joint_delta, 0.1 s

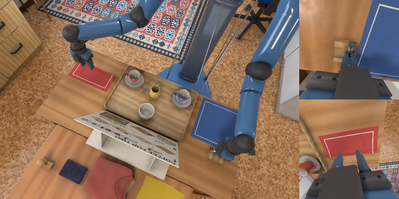R joints 41 28 71 3 -102 -41, 475 -543 95, 0 7 -100, 1 -100 -7, 43. L joints 5 29 56 0 -85 -95, 601 265 24, 0 0 -100, -100 0 0, 5. Torso joints 694. Base. Camera 891 -58 926, -41 -11 -91, -40 91 7

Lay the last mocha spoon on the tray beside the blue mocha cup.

L500493532500476500495 B500500500
